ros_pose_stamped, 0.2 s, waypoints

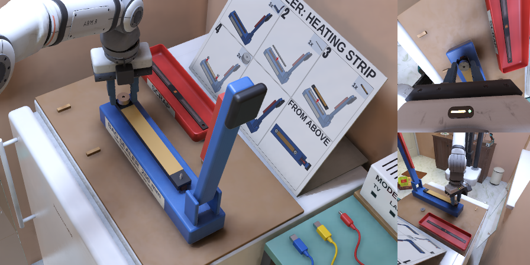R 614 193 102, 0 0 -100, 89 -46 0, 32. Base. Camera 73 -575 1077, 46 46 -76, 75 -66 6
pose: {position: {x: 0.6143, y: 0.1927, z: 0.1015}, orientation: {x: -0.854, y: -0.521, z: -0.002, w: 0.000}}
gripper: {position: 0.0320}
base: {forward: 0.0000, left: 0.0000, turn_left: 0.000}

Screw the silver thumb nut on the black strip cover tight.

pose: {position: {x: 0.6135, y: 0.1938, z: 0.1007}, orientation: {x: -0.853, y: -0.521, z: 0.002, w: -0.001}}
gripper: {position: 0.0422}
base: {forward: -0.0002, left: 0.0000, turn_left: 0.000}
